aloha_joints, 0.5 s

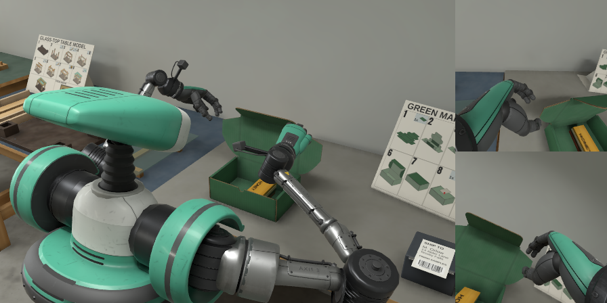R joints 78 61 -58 132 13 -60 81, 590 -128 1044, 71 25 -66, 69 -5 72, 27, tips 15 26 124, 24 68 125, 7 68 125, -10 40 63, -22 39 57. L joints 74 30 -17 71 64 -80 35, 706 217 1012, 3 -71 -71, -99 -11 6, 42, tips 15 -18 124, 24 -75 125, 7 -75 126, -10 -40 66, -22 -39 60. Torso joints 161. Base. Camera -417 -610 1629, 72 50 -48, 56 -83 -2
[1.299, 0.529, -0.288, 1.244, 1.111, -1.391, 0.610, 0.43, 0.015, -0.018, 0.124, 0.024, -0.075, 0.125, 0.007, -0.075, 0.126, -0.010, -0.040, 0.066, -0.022, -0.039, 0.060, 1.355, 1.067, -1.007, 2.303, 0.219, -1.053, 1.416, 0.29, 0.015, 0.026, 0.124, 0.024, 0.068, 0.125, 0.007, 0.068, 0.125, -0.010, 0.040, 0.063, -0.022, 0.039, 0.057, 0.161, 0.000, 0.000, 0.000]

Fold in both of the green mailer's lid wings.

[1.296, 0.529, -0.288, 1.242, 1.111, -1.388, 0.608, 0.44, 0.015, -0.018, 0.124, 0.024, -0.075, 0.125, 0.006, -0.076, 0.125, -0.010, -0.041, 0.066, -0.021, -0.038, 0.059, 1.510, 1.016, -0.962, 1.672, 1.341, -0.914, 0.861, 0.37, 0.015, 0.022, 0.124, 0.024, 0.073, 0.125, 0.007, 0.072, 0.125, -0.010, 0.040, 0.066, -0.021, 0.039, 0.060, 0.162, 0.000, 0.000, 0.000]
